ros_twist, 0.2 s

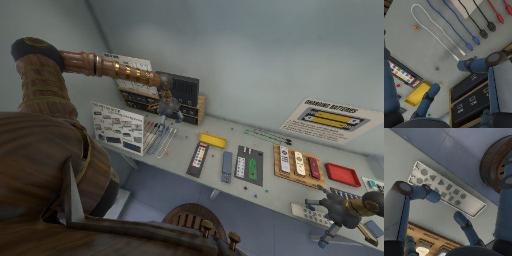R 391 -567 45, 0 0 -100, 18 98 0, 46, tips 0 -34 164, 142 0 161, 0 31 162, -144 0 160. L 603 357 190, -1 0 -100, 1 100 0, 60, tips 0 40 171, 146 0 158, 0 -40 171, -147 0 157. Base. Head 20 52. Camera 105 25 839, 58 21 -78, 34 -94 0

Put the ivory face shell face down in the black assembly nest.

right_twist: {linear: {x: 0.000, y: -0.004, z: -0.020}, angular: {x: 0.00, y: 0.00, z: 0.00}}
right_gripper: {position: 0.036}
right_thumb: {thumb_x: 0.000, thumb_y: 0.031, thumb_z: -0.003}
right_index: {index_x: 0.008, index_y: 0.000, index_z: -0.003}
right_middle: {middle_x: 0.000, middle_y: -0.002, middle_z: 0.007}
right_ring: {ring_x: -0.006, ring_y: 0.000, ring_z: -0.006}
left_twist: {linear: {x: 0.000, y: 0.000, z: 0.000}, angular: {x: 0.00, y: 0.00, z: 0.00}}
left_gripper: {position: 0.060}
left_thumb: {thumb_x: 0.000, thumb_y: 0.000, thumb_z: 0.000}
left_index: {index_x: 0.000, index_y: 0.000, index_z: 0.000}
left_middle: {middle_x: 0.000, middle_y: 0.000, middle_z: 0.000}
left_ring: {ring_x: 0.000, ring_y: 0.000, ring_z: 0.000}
cmd_vel: {linear: {x: 0.000, y: 0.000}, angular: {z: 0.00}}
head: {pan: 0.00, tilt: 0.00}
